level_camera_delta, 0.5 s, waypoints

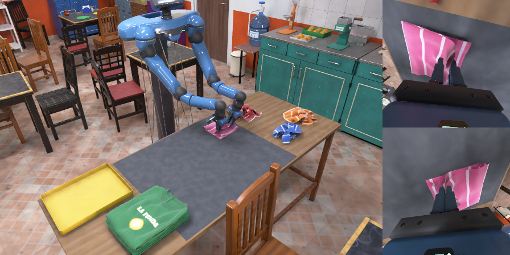R 151 1121 1642, -1 96 28, -63 -22 75, 5. L 235 1124 1714, -28 96 6, 62 23 -75, 17. Base. Camera 1981, -2 56 83, 100 3 0

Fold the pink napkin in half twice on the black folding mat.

R514501482500500500552 L515501483500500500544 B500500500
